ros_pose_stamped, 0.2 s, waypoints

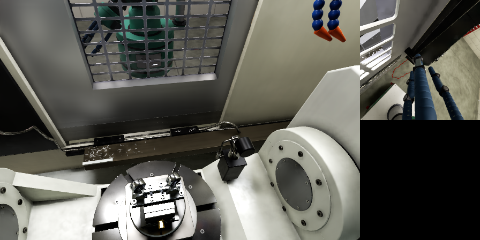R 344 -281 422, 25 -69 -68, 0 -70 71, 52. Camera 1226 -85 957, -62 18 -77, 20 98 6
pose: {position: {x: 0.3445, y: -0.2814, z: 0.4220}, orientation: {x: 0.915, y: 0.047, z: 0.118, w: 0.382}}
gripper: {position: 0.0518}

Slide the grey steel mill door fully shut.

pose: {position: {x: 0.3421, y: -0.2796, z: 0.4237}, orientation: {x: 0.916, y: 0.047, z: 0.115, w: 0.381}}
gripper: {position: 0.0596}
